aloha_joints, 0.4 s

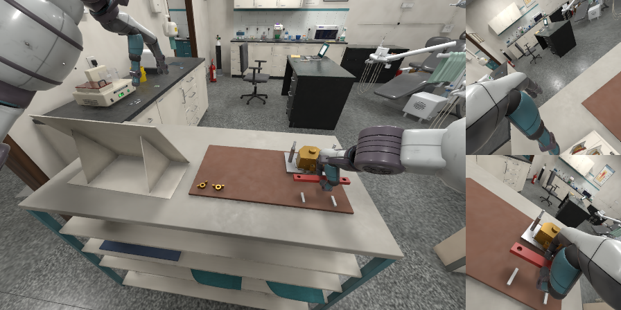R joints 139 48 -123 121 54 -54 79, 697 -142 65, 0 0 -100, 99 15 0, 6, tips 24 41 132, 26 78 134, 8 55 79. L joints 96 61 -30 100 66 -98 23, 736 459 349, 0 0 -100, -100 0 0, 119, tips 21 14 152, 30 -130 154, 6 -130 154. Torso joints 424. Camera 222 24 508, 75 23 -63, 29 -96 0
[1.680, 1.062, -0.517, 1.740, 1.155, -1.716, 0.398, 1.00, 0.021, 0.014, 0.152, 0.030, -0.130, 0.154, 0.006, -0.130, 0.154, 2.433, 0.841, -2.154, 2.114, 0.939, -0.951, 1.386, 0.05, 0.024, 0.041, 0.132, 0.026, 0.078, 0.134, 0.008, 0.055, 0.079, 0.424]

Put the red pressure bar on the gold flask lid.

[1.679, 1.063, -0.516, 1.742, 1.156, -1.716, 0.399, 1.00, 0.021, 0.014, 0.152, 0.030, -0.130, 0.154, 0.006, -0.130, 0.154, 2.483, 0.729, -2.105, 1.877, 1.172, -0.904, 1.189, 0.00, 0.027, 0.058, 0.123, 0.030, 0.060, 0.125, 0.008, 0.055, 0.079, 0.423]
